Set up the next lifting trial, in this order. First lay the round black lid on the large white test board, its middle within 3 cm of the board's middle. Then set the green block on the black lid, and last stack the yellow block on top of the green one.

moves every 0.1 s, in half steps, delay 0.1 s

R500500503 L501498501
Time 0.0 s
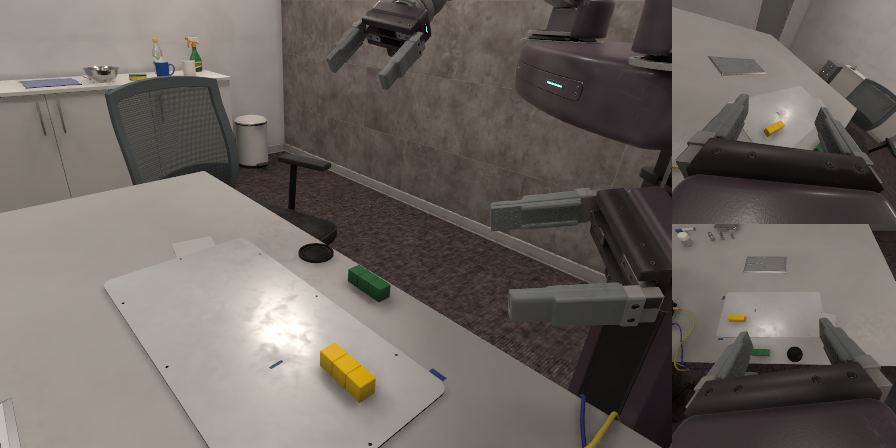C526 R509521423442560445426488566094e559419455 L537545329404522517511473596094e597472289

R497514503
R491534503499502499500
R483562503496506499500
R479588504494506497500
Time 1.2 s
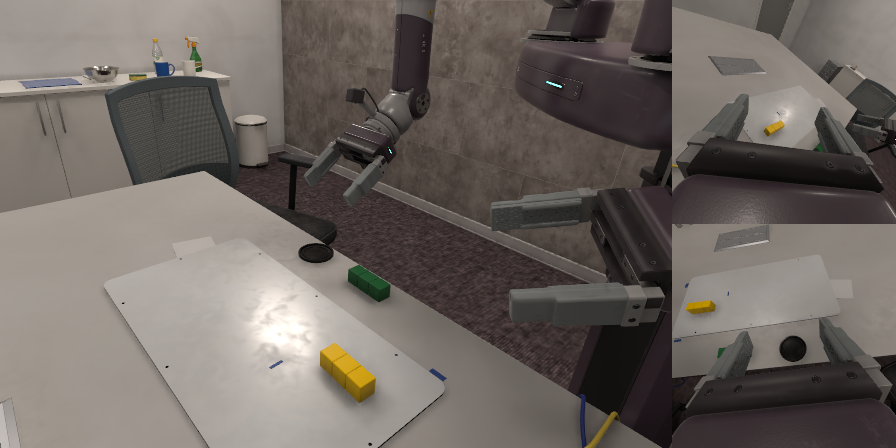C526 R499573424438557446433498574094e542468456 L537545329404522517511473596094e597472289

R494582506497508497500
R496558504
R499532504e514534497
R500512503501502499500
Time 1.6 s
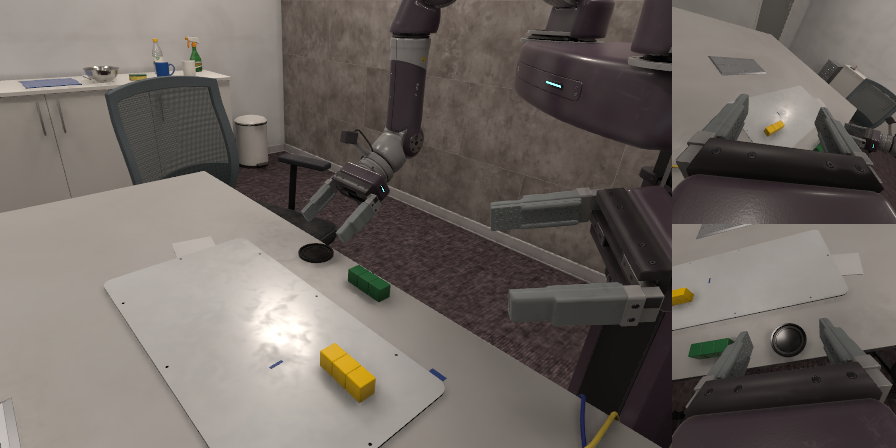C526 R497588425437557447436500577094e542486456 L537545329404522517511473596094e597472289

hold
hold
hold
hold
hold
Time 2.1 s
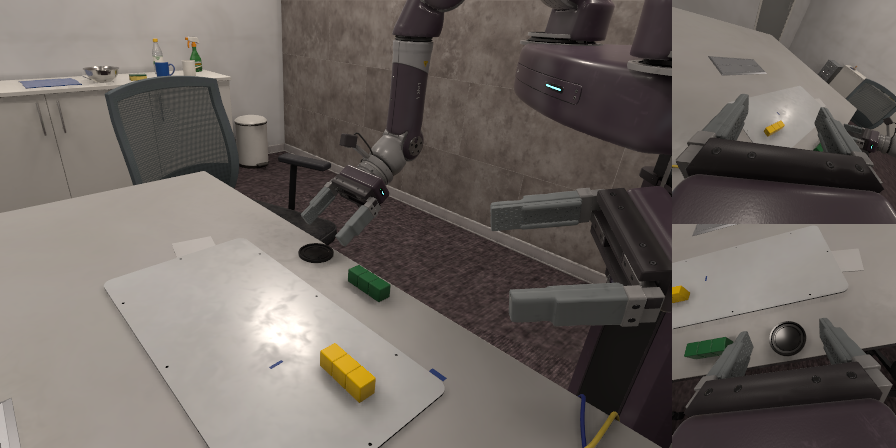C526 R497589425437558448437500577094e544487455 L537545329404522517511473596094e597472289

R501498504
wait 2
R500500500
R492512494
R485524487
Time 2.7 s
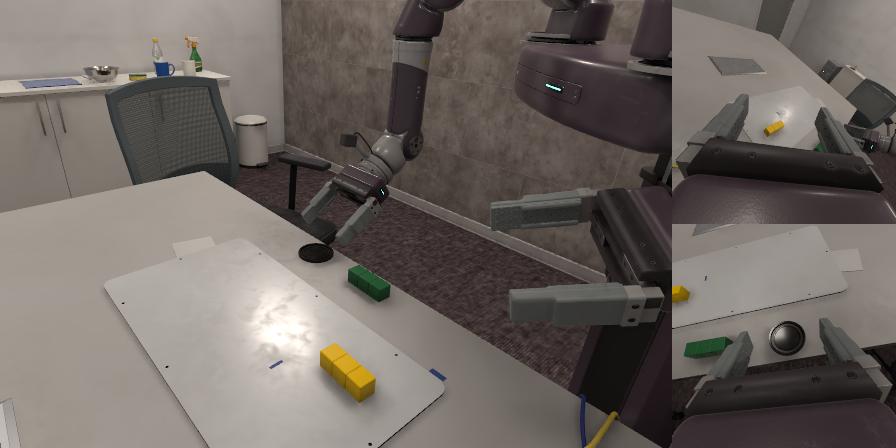C526 R497589425437558448437500577094e544487456 L537545329404522517511473596094e597472289

R485530487
R487528490
R490522496
R496516499
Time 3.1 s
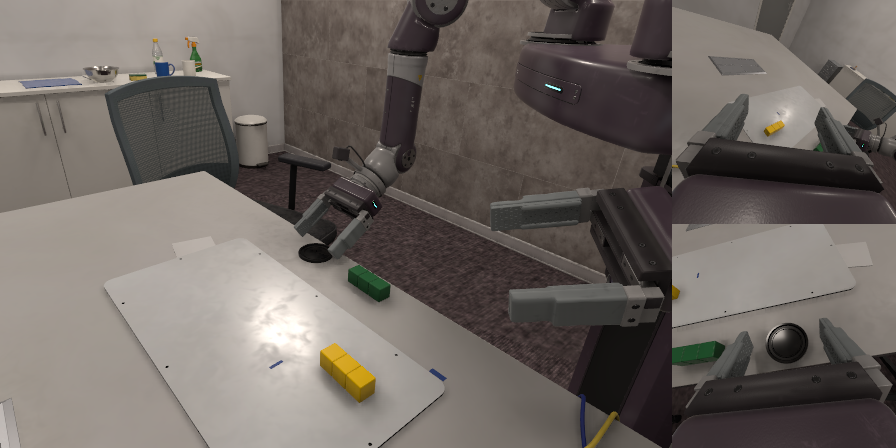C526 R494595422437558448437500577094e542494453 L537545329404522517511473596094e597472289

hold
hold
hold
R501500501500500500460
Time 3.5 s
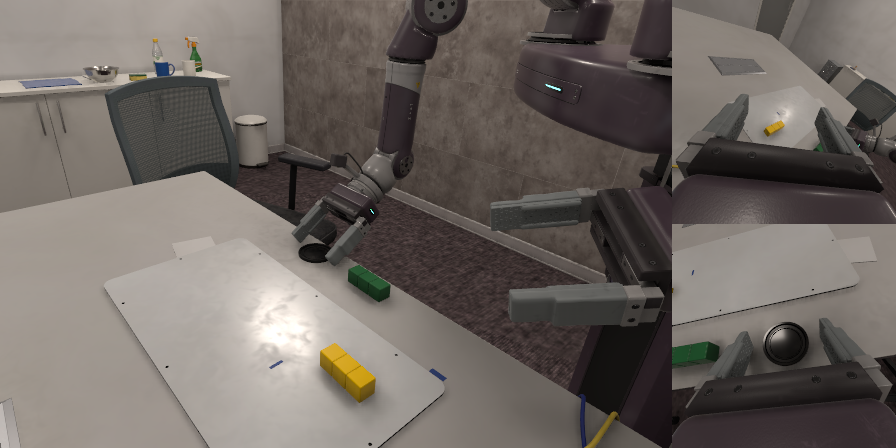C526 R493597422437558448437500577094e542496453 L537545329404522517511473596094e597472289

R501500501500500500460
R501498501499500501460
R501498501499500501490
R500496500500500500490e530504499
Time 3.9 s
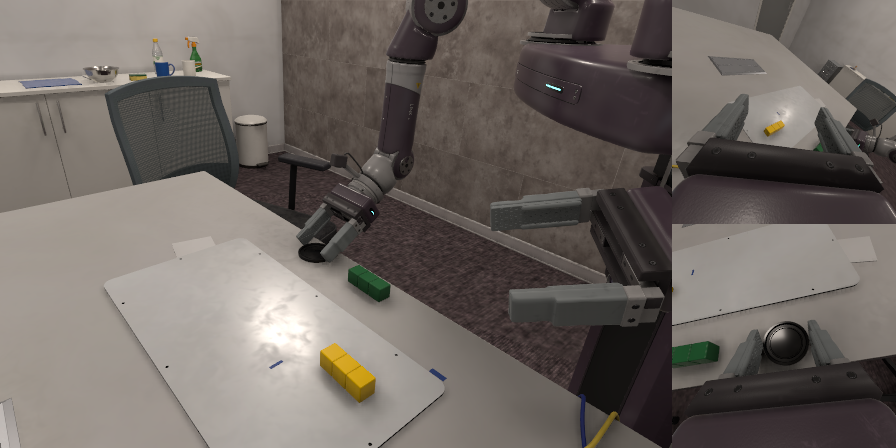C526 R493597422437558448437500577064e542496453 L537545329404522517511473596094e597472289

R499482496500500500490
R496464487
R485456462500498500500
R475454435499496499500
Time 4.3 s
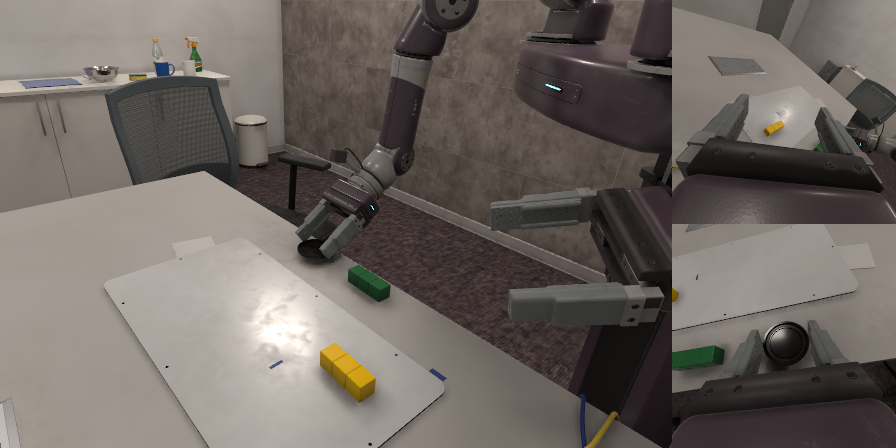C526 R493594421437558448437500577064e546494452 L537545329404522517511473596094e597472289

R470462415499496499500
R467474406499494501500
R464486404499494501500
R464492404500494500500 L500498503
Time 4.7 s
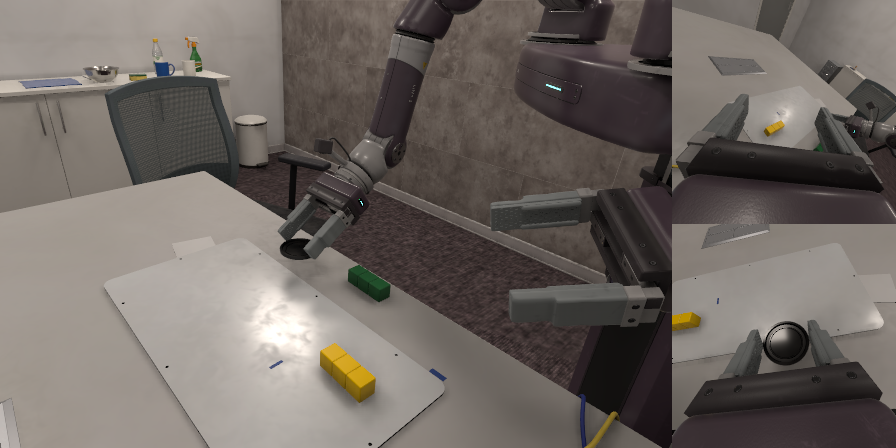C526 R486586403438558446434500576064e545488441 L537545329404522517511473596094e597472289

R464502404500494500500
R465510405500494500500
R470516415500494500500
R475518429500496500500
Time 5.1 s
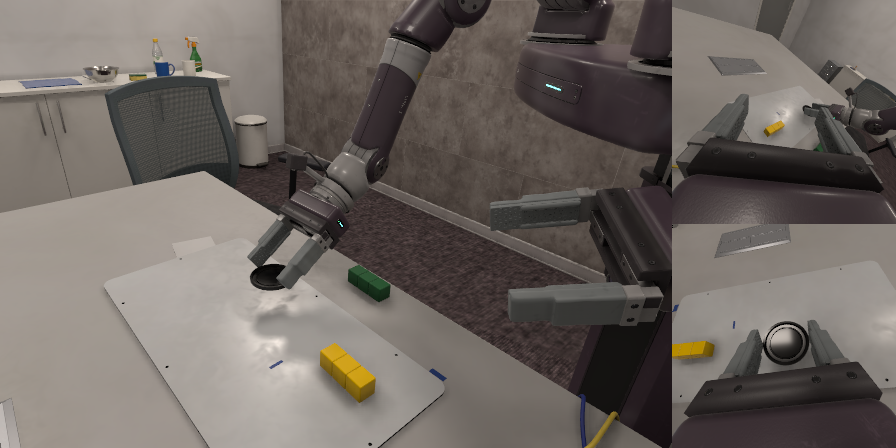C526 R478587382441558444431500573064e543493429 L537545329404522517511473596094e597472289

R483518452500496500500
R492516472
R497510489
R500502500
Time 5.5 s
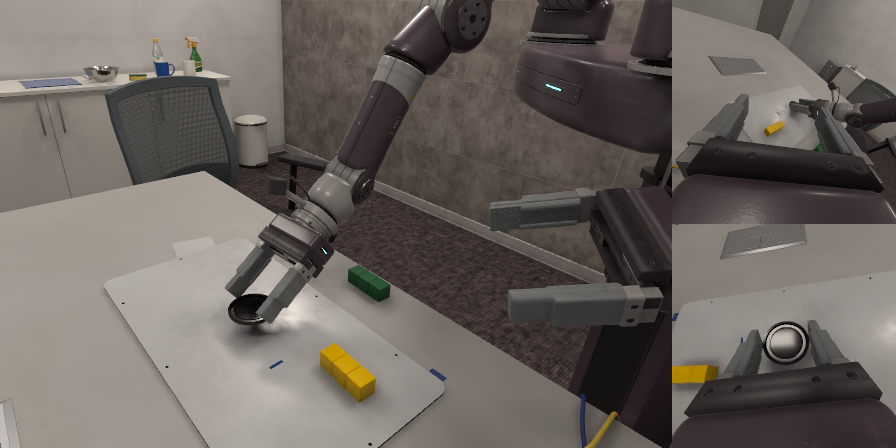C526 R474591369443558442429500571064e542501423 L537545329404522517511473596094e597472289

hold
hold
R499508501
R499518501
R499520501
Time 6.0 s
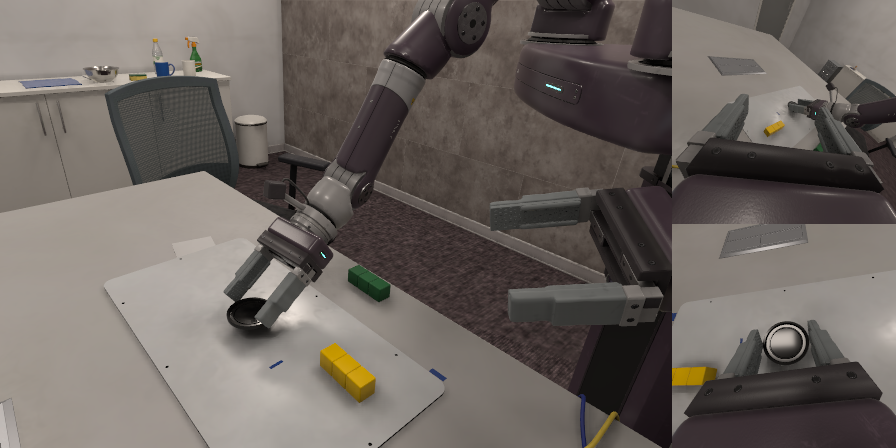C526 R474592369443558442429500571064e542503423 L537545329404522517511473596094e597472289

R500516503
R501510501
R501508501
hold
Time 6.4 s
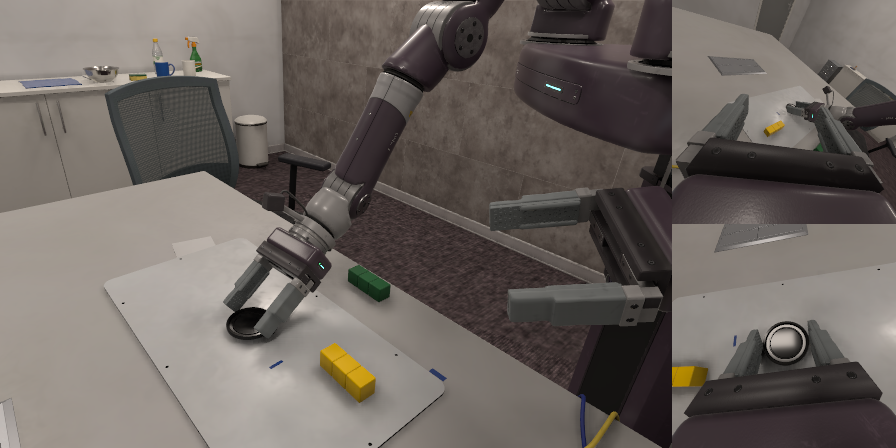C526 R473596369443558442429500571064e542507423 L537545329404522517511473596094e597472289

hold
hold
R501498501500500500530
hold
hold
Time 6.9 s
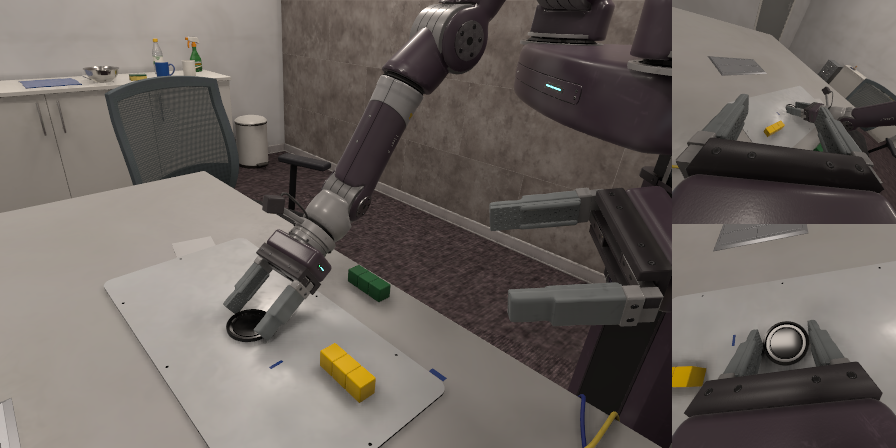C526 R473597369443558442429500571066e542507423 L537545329404522517511473596094e597472289

hold
R503488506 L497504514497504500490
R504470513 L493512535494510497500
R503452531500504500500 L484520561490518493482
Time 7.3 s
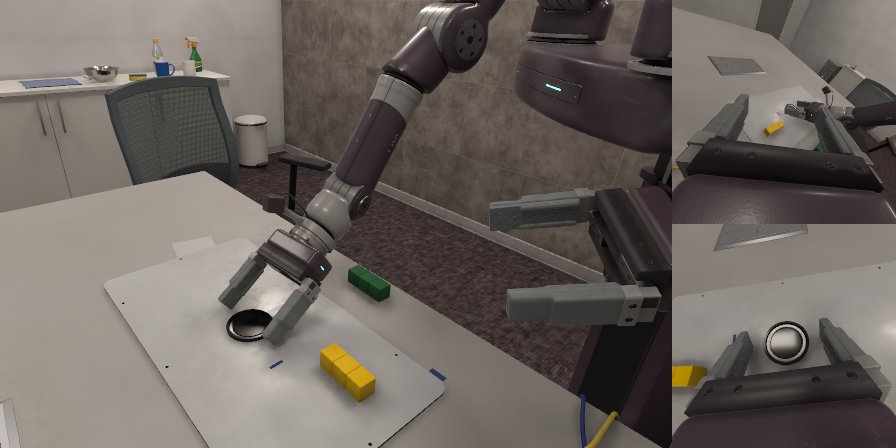C526 R473596369443558442429500571094e542506423 L537546330404522518512474596084e596472289

R497440557500510500500 L474530585486524491500
R488442576500514500500 L471540599483530489496
R479452590500518500500 L474544602483532489500
R475462597500522500500 L475546600483530489500
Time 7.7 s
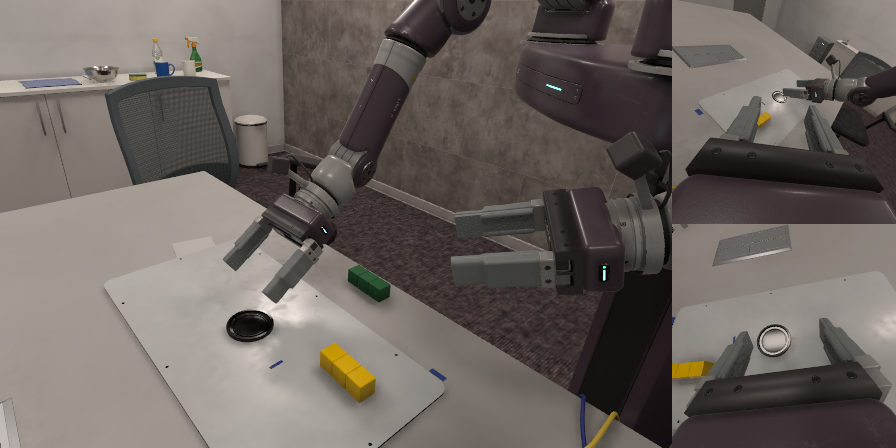C526 R473585380439558446434500575094e542493428 L531553347410530532528482594062e578479291

R474470602500522500500 L477550599482530487500
R471478604500522500500 L478554595480532489500
R469482606500522500500 L478558592480532489500
R471486602500522500500 L478560589480530489500
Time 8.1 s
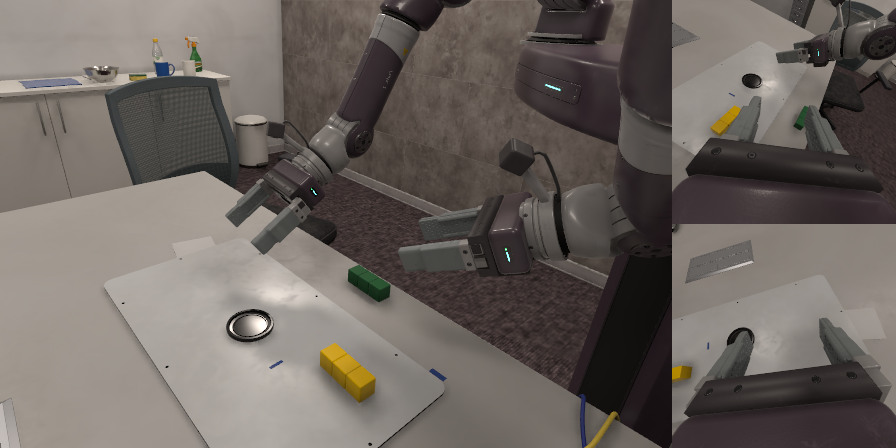C526 R467578401431558456446500584094e541485437 L524564368423542547548491587062e541485312

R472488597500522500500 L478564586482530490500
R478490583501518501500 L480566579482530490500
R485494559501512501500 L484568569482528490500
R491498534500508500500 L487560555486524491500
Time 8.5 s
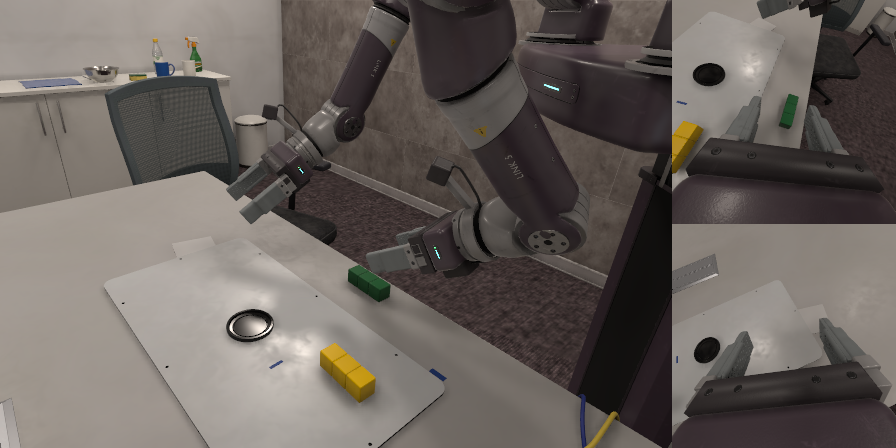C526 R461576421426558466459500591094e540483446 L519578387439554557567497574062e521488348

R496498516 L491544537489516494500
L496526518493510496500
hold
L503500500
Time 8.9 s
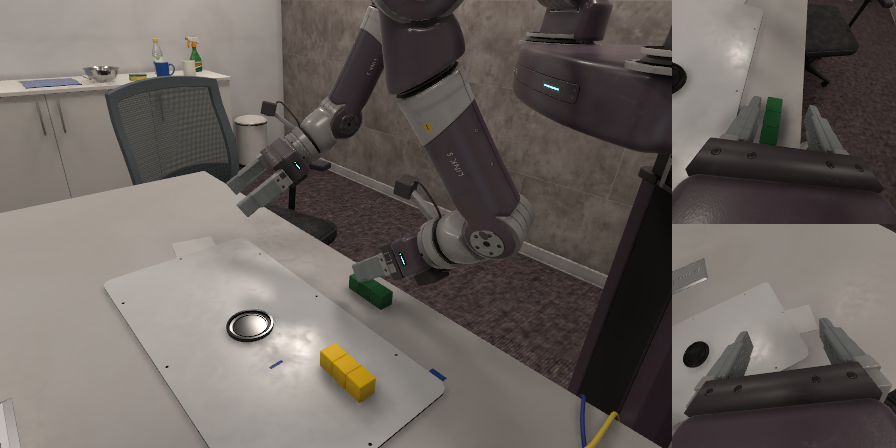C526 R459576426425558469462501593094e540483448 L516588396449561560576499565062e519490363

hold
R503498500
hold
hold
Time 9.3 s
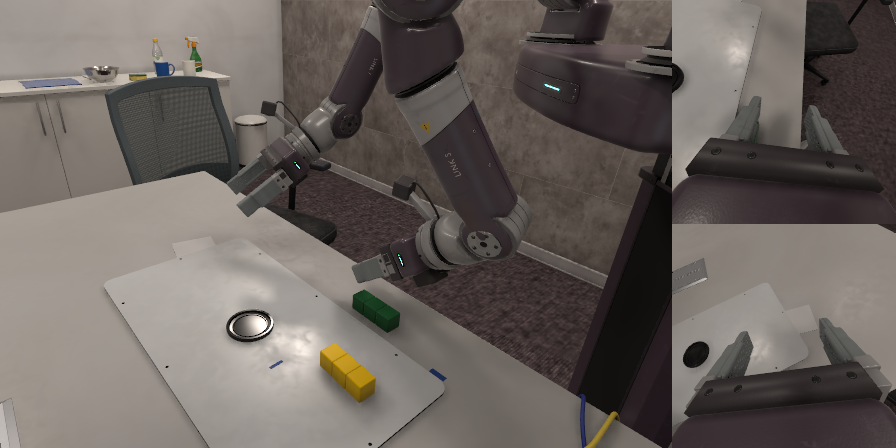C526 R460576426425558469462500593094e540483448 L516588396450562560576499565062e519490363

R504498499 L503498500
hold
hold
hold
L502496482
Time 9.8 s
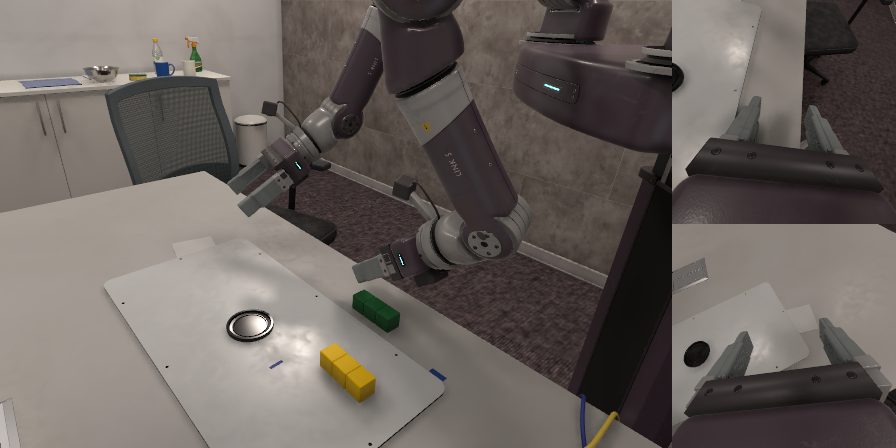C526 R460576426425558469462500593094e540483448 L517588396450562560576499565062e519490363

L502492459
R501496499 L502492439
L502492431500498500500
L502498442
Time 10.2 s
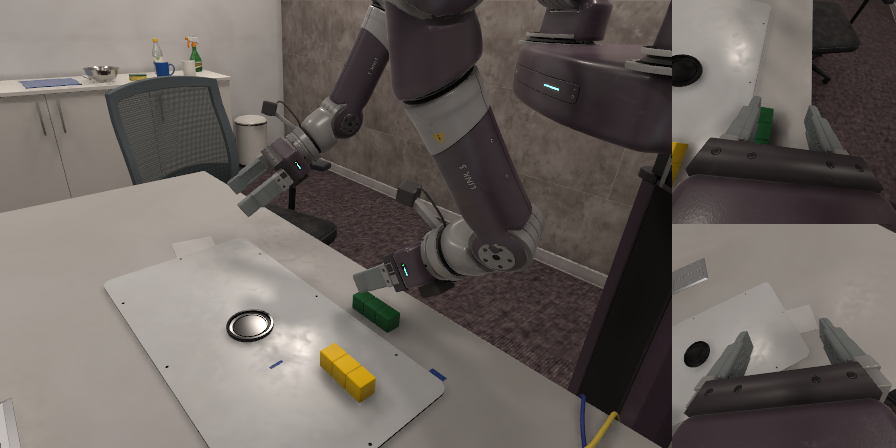C526 R460576426425558469462500593094e540483448 L517587386449562560576499565062e520489349

L500504463
L499504484500500500500
L500500497
hold
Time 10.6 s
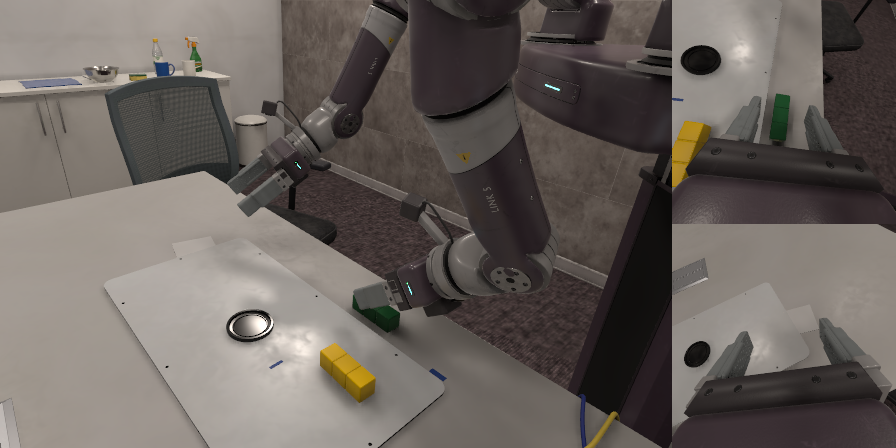C526 R460576426425558469462500593094e540483448 L517588379449562560576499565062e522489335

hold
L493510510500498500500
L484522518
L484528518
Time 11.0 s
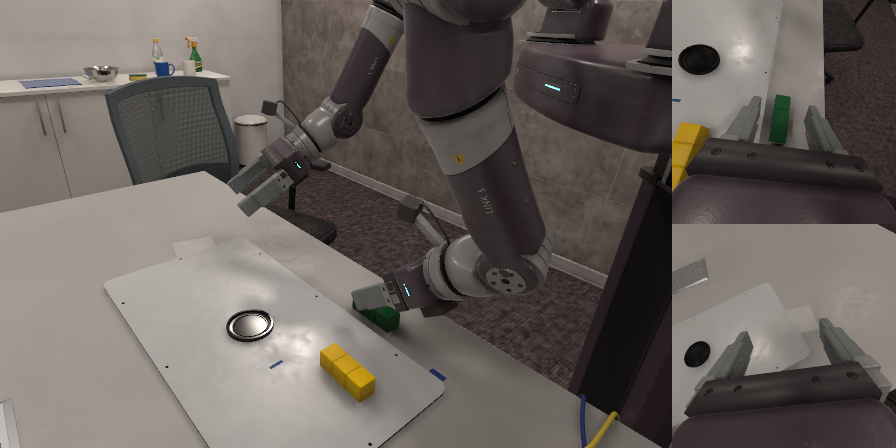C526 R460575425425558469462500593094e540483448 L515590380449562560575499566062e522490337

L489530514
L491524508
R503498500 L496514504500498500500
L501506501
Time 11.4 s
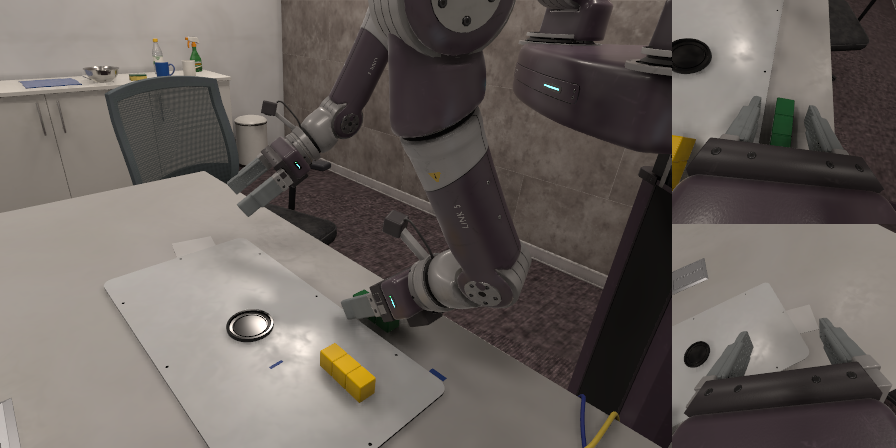C526 R460576426425558469462500593094e540483448 L512596383448562560575499566062e521496343

hold
L501500501500500500460
L501500501500500500460
L504500501500500500460
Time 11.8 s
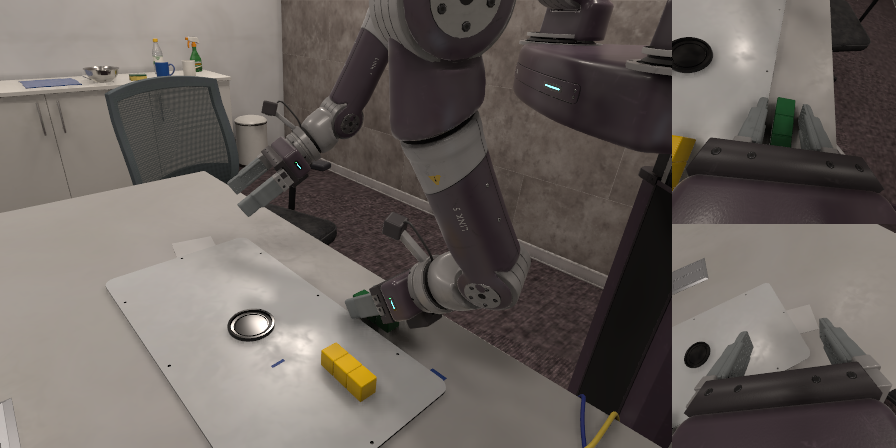C526 R460576426425558469462500593094e540483448 L512596383448561559575499566031e521496343

L503500500500500500490
L500490500499500499490
L494474500499500501490
L479460496494496506500
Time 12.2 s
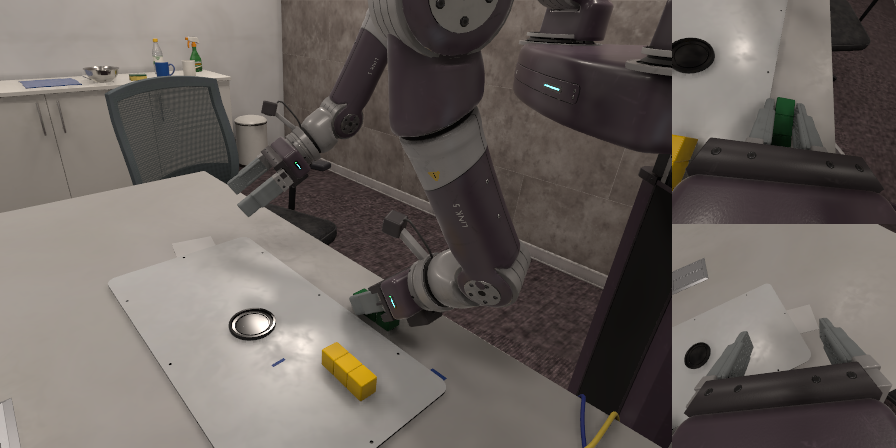C526 R460576426425558469462500593094e540483448 L512595383448562559575499567028e520496344

L461456488489488511500
L445462484484482515500
L438470482481476515500
L437480481482472513500
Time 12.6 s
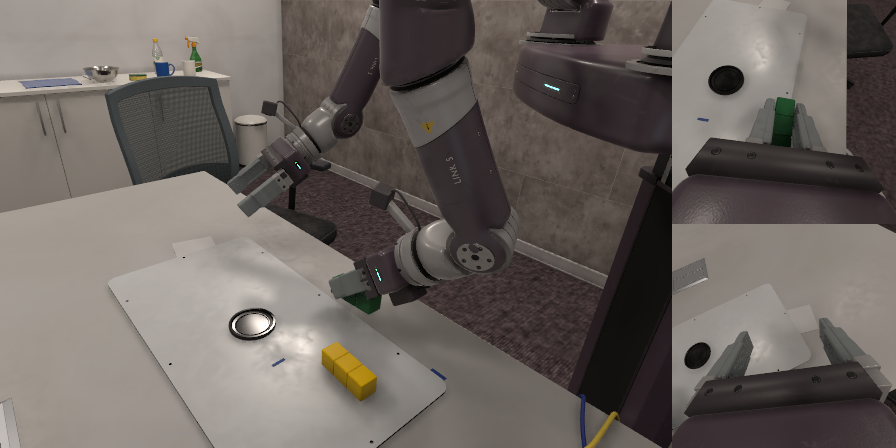C526 R460576426425558469462500593094e540483448 L502586380438562548567511573028e519487349

L438486480484468510500
L441492480489464506500
L445496481494462503500
L451498484499462501500
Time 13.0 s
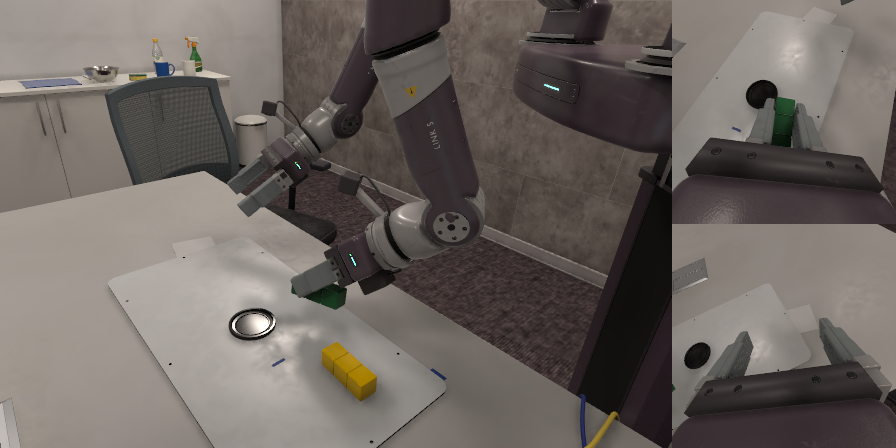C526 R460576426425558469462500593094e540483448 L489584376426562526547521585028e518482361

L456500484503462500500
L461502486506464500500
L465504487507464499500
L468504487510464499500
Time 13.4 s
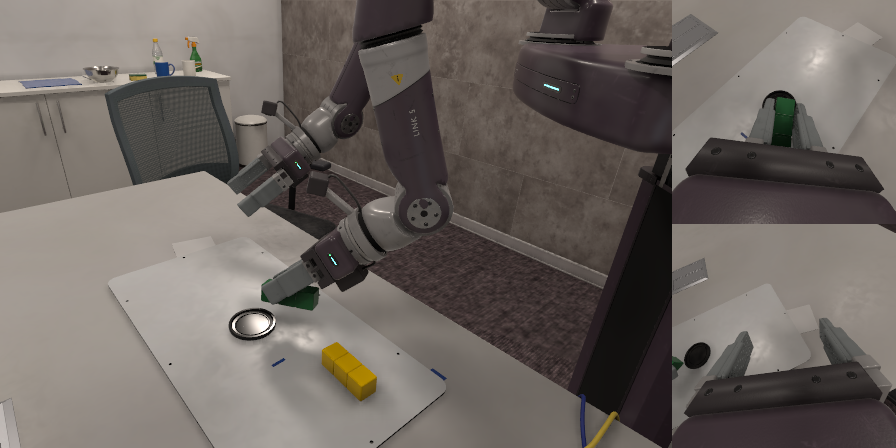C526 R460576426425558469462500593094e540483448 L479585373421561507523518596028e517481370

L470506487510466499500
L472506488511466500500
L476508490513466502500
L479508490513468502500
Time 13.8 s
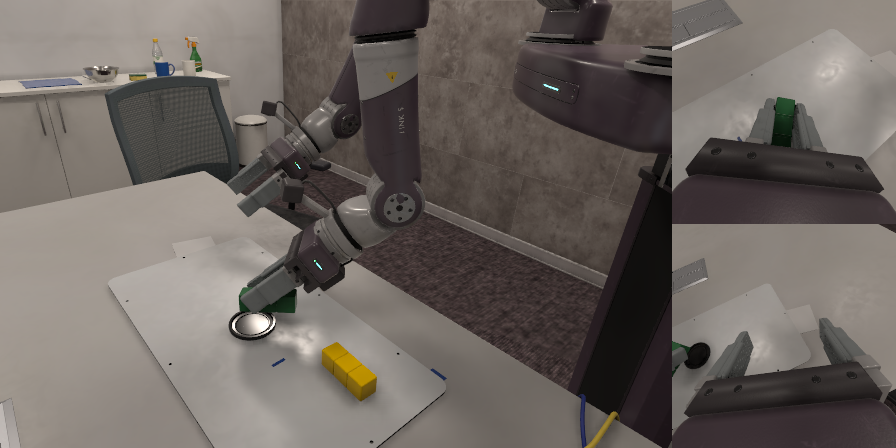C526 R460576426425558469462500593094e540483448 L472586370421561492498509600028e520482375

L482508493513470502500
L485508493510474502500
L490506496507482501500
L496504499504488501500
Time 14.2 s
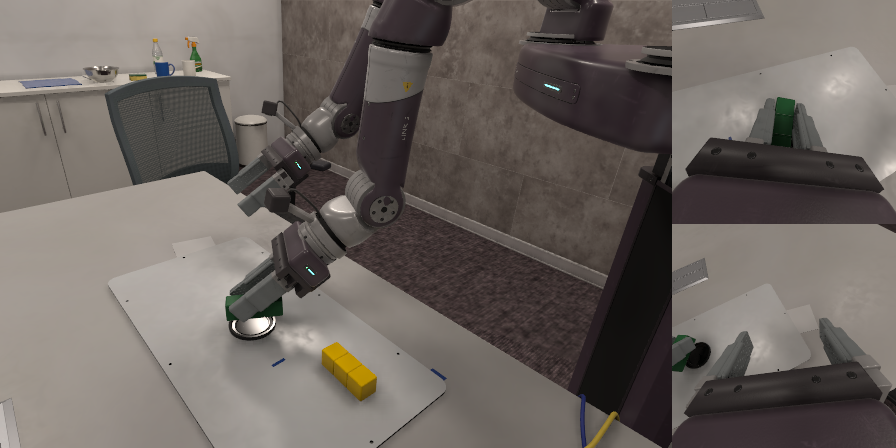C526 R460576426425558469462500593094e540483448 L468588369423562482477501597028e530486375

L499500499
hold
hold
L499506501
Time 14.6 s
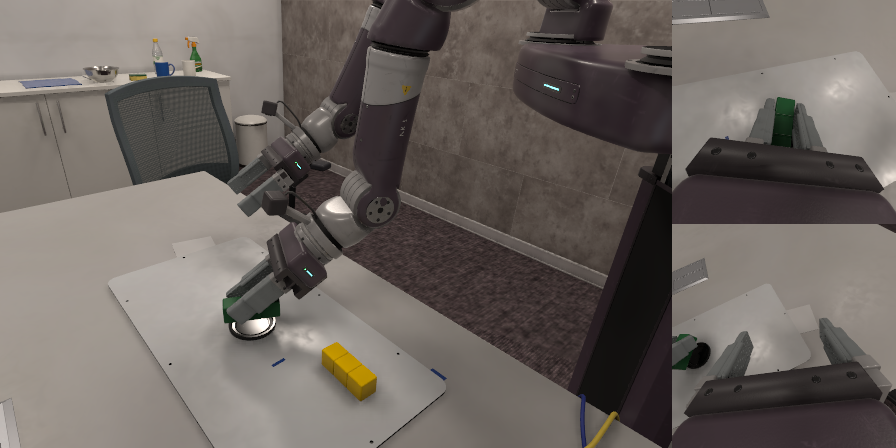C526 R460576426425558469462500593094e540483448 L467589369424561480474499596028e530487376

L497512503e516522496
L497514503
L500510503
L500508503
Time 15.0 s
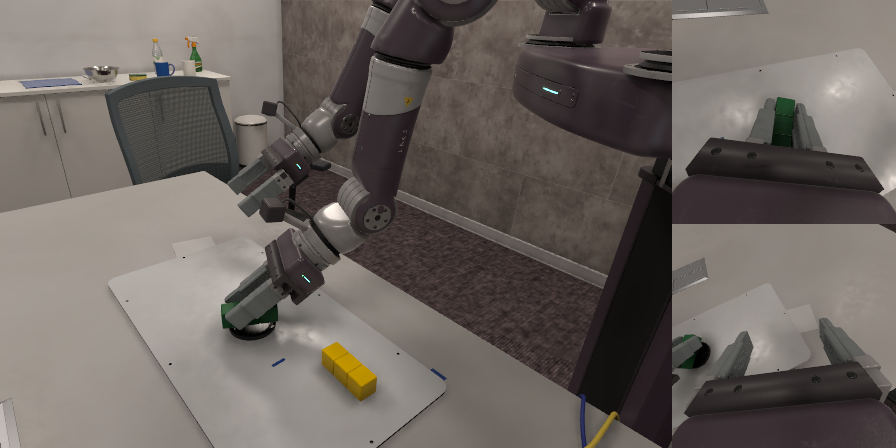C526 R460576426425558469462500593094e540483448 L466591369424561480474499596028e532491375

L501506501
hold
hold
L501498499500500500534
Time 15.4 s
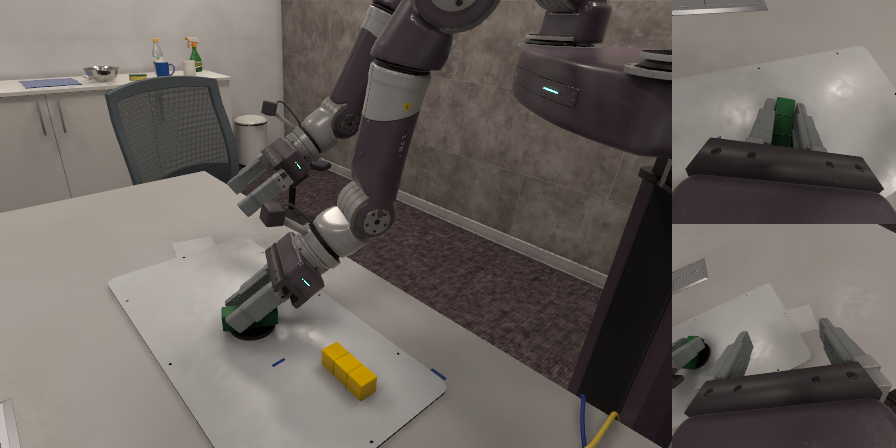C526 R460576426425558469462500593094e540483448 L466593369424561480474499597028e532492376

hold
L500498500
hold
L503496500
L510480499
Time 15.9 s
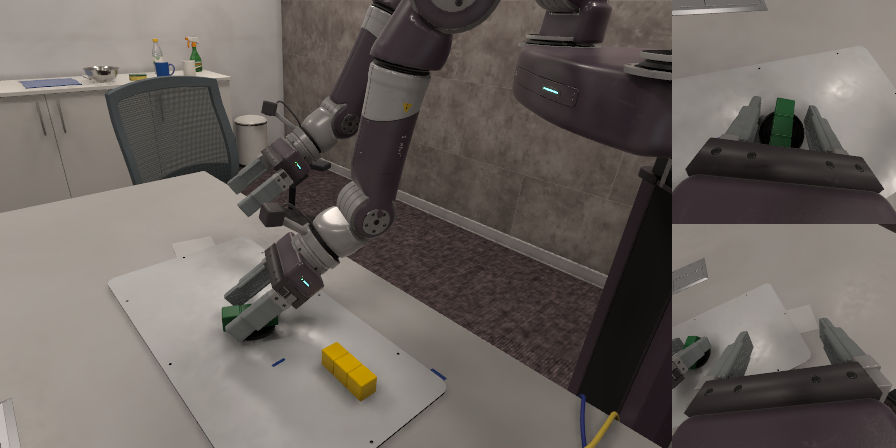C526 R460576426425558469462500593094e540483448 L466593369424561480474499597062e532492376

L518462496499504499500
L527456490493516499500
L531460486490526498500
L528470486489532497500
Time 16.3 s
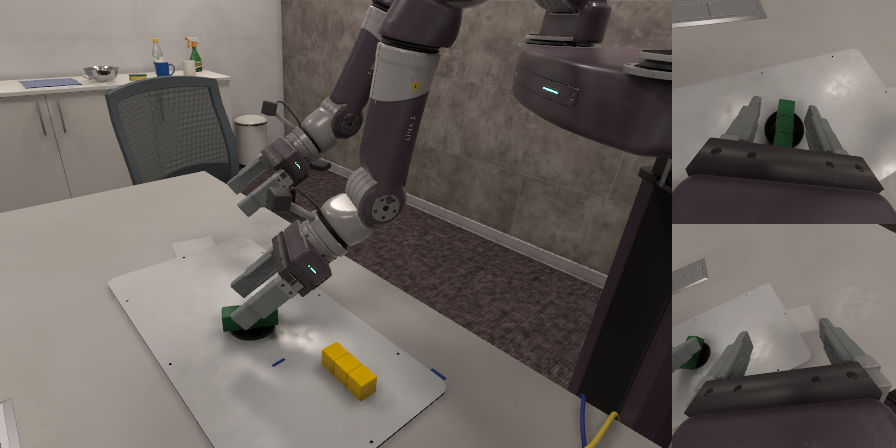C526 R460576426425558469462500593094e540483448 L469586368423561482479502598062e534485374

L524480487487534498500
L524486487487534498500
L527488488489534500500
L527488488490534501500e495488458
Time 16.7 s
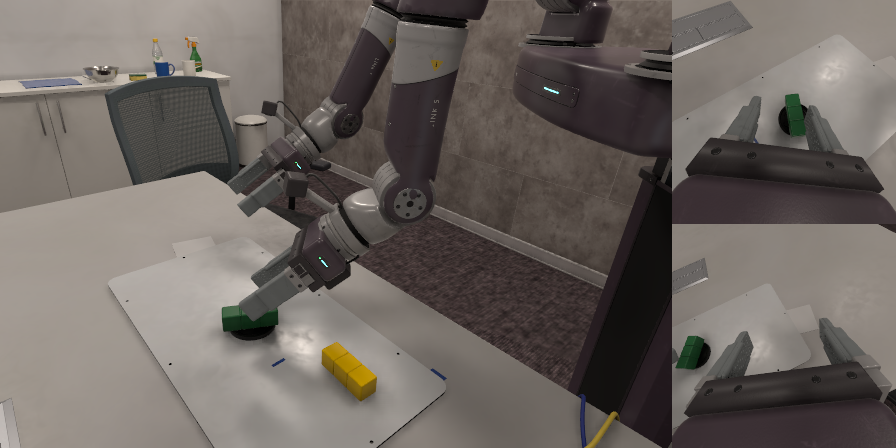C526 R460576426425558469462500593094e540483448 L475582365422562496503511599062e536479366

L528490486490534501500
Re500500500 L530494485493534501500e492492446
L533496485496534501500
L536496482497536503500
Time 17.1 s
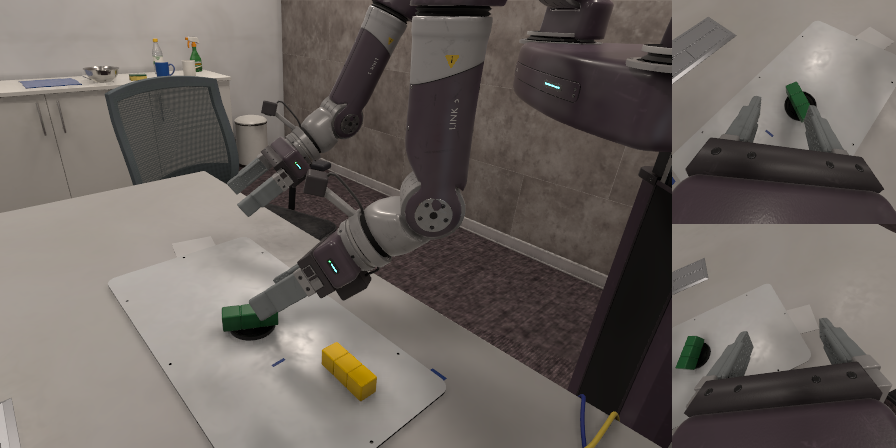C526 R460576426425558469462500593094e540483448 L481580362422562511528519594062e535476356

L540498481500536500500
L543500478504536499500
L545502478509534497500
L548508475514532494500
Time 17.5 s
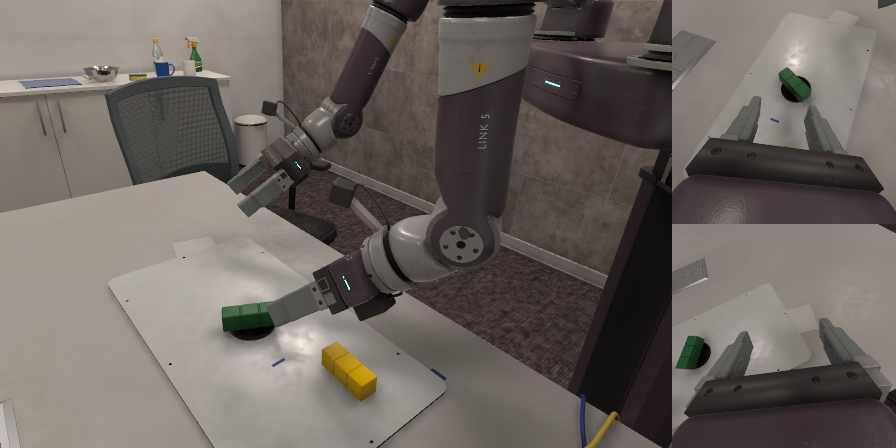C526 R460576426425558469462500593094e540483448 L489580357427561531552520583062e537476341

L550512474518530490500
L547516474520524486500e502522422
L543518478519520485500e481522421
L531516486514516489500e469520432
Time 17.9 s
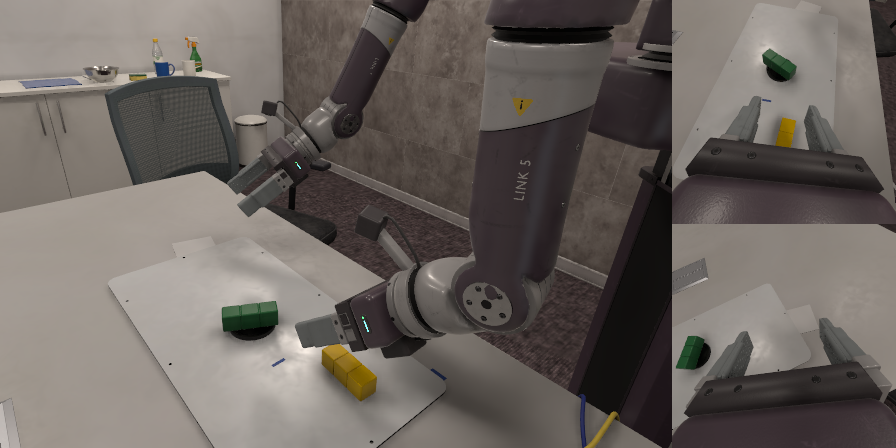C526 R460576426425558469462500593094e540483448 L500583351440561552570507571062e539479324

L520512492509510492500e474516450
L511506497e485508476
hold
L501498501501500499500
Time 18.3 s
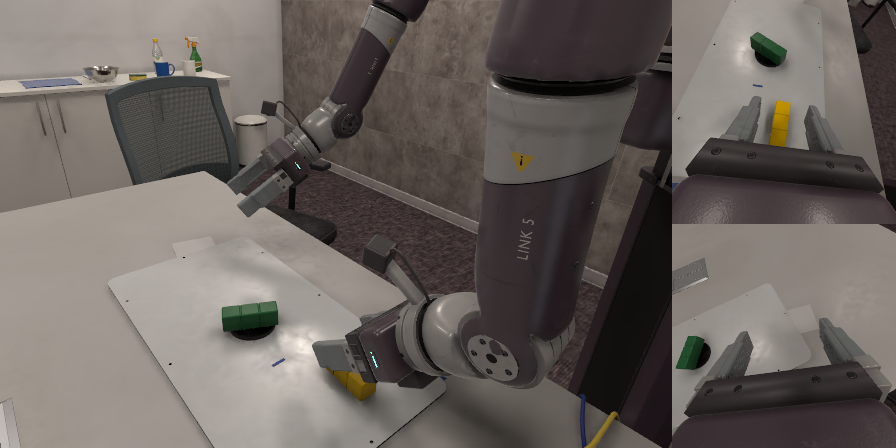C526 R460576425425558469462500593094e540483448 L505586349449560561576498565062e534483313

hold
hold
L497514506497502500500
L493528513
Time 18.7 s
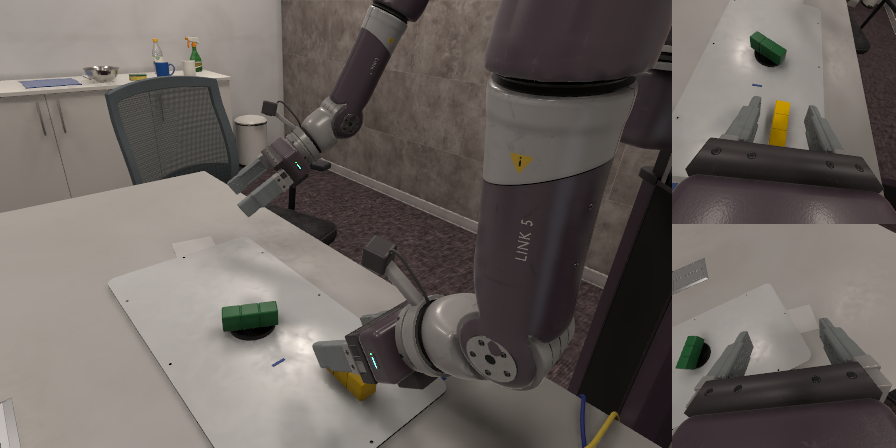C526 R460576426425558469462500593094e540483448 L505586349449560562576497565062e534483313

L493534513
L494532508499500501500
L496524507
L499516504
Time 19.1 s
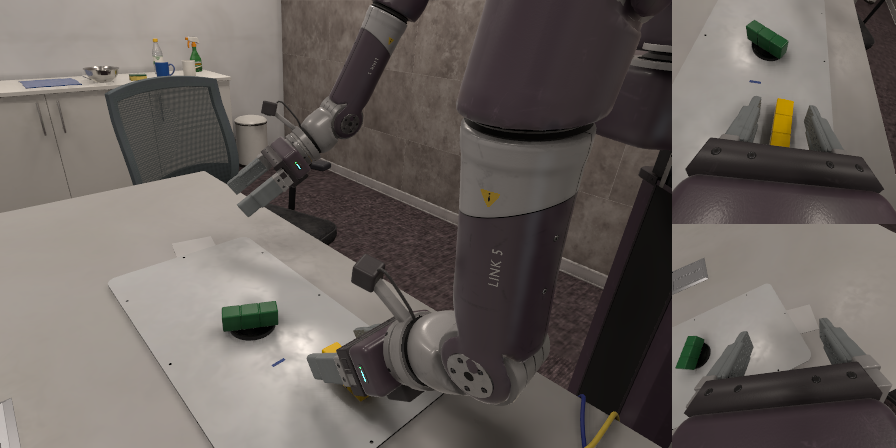C526 R460576426425558469462500593094e540483448 L503593351450561562576498564062e532490315

hold
L501500501
hold
L501498501500500500460
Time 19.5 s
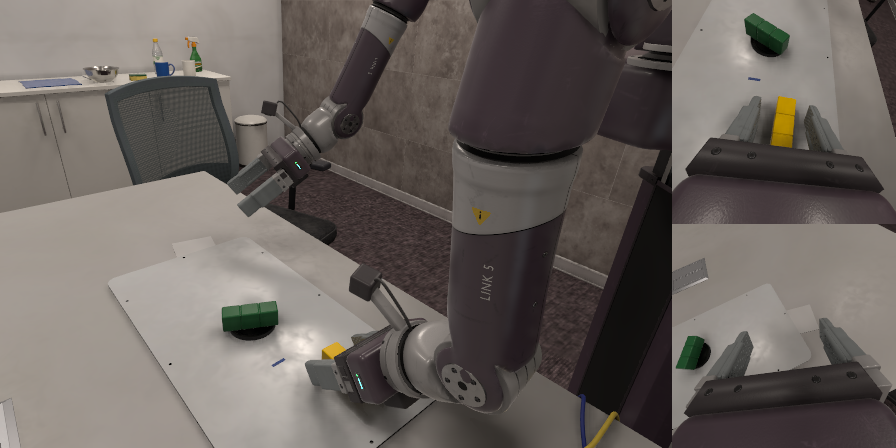C526 R460576425425558469462500593094e540483448 L502595351450561561576498564062e532492316

L501498501500500500460
L501498501500500500460
L501498501499500501471
L501494501
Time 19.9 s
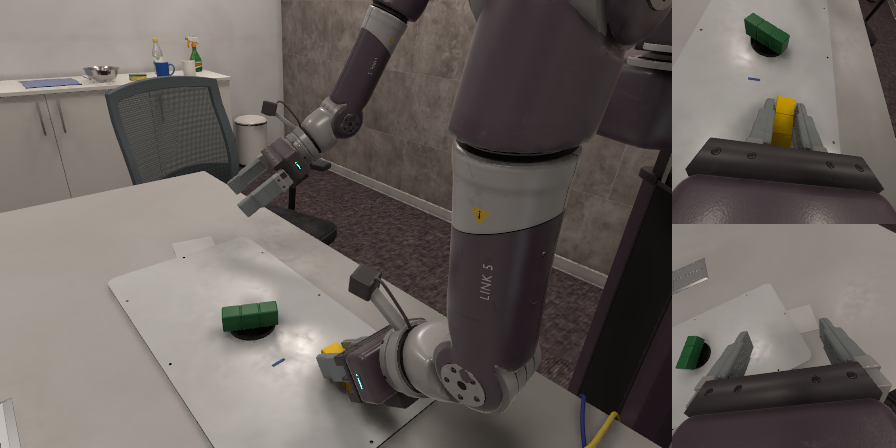C526 R460576425425558469462500593094e540483448 L502595351450561561576498564028e532492316

L500480503
L496462504499498501500
L484448510493492507500
L472444514486484514500
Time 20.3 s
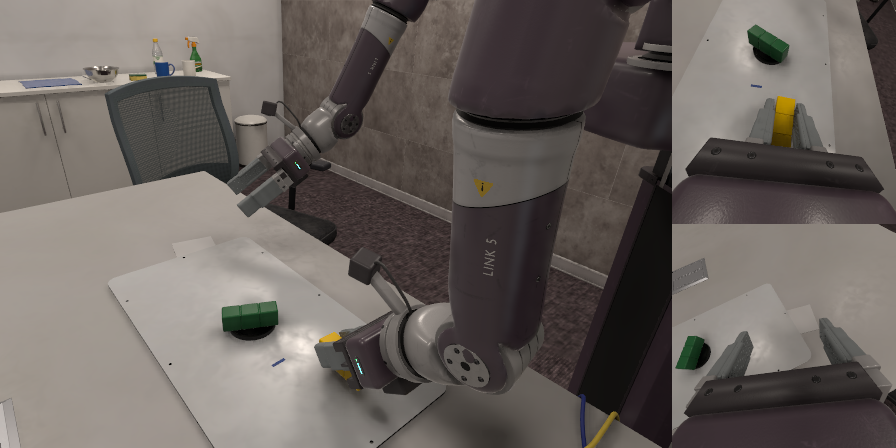C526 R460576425425558469462500593094e540483448 L501590351448561559575500566028e532488317

L462452518481478515500
L456462521481474515500
L453474521483470511500
L455480519487466507500
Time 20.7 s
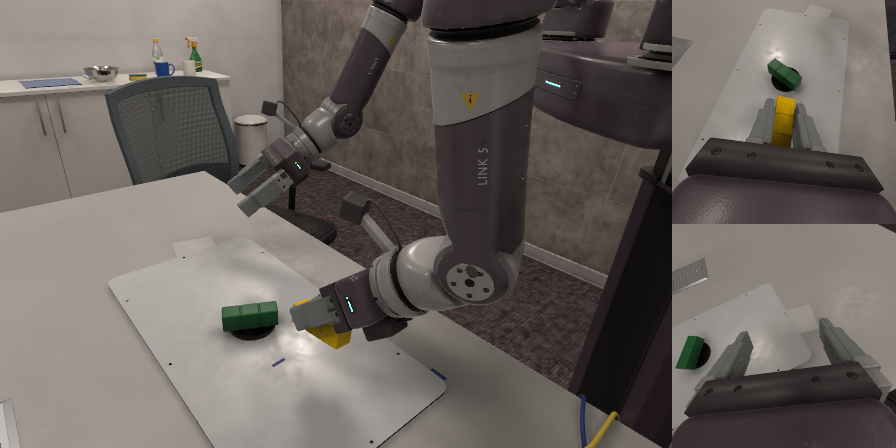C526 R460576426425558469462500593094e540483448 L492580356433561541562517577028e528477328

L457486519493464504500
L460492519497464503500
L463496519500464500500
L467498518504462499500
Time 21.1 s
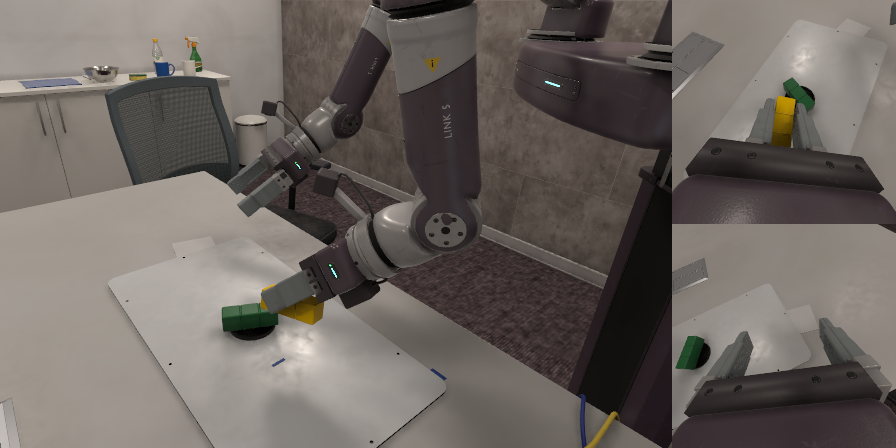C526 R460576426425558469462500593094e540483448 L482578360423561520540521589028e523475346

L470500515507462499500
L472502514510464499500
L477502511508472500500
L486504508506480500500
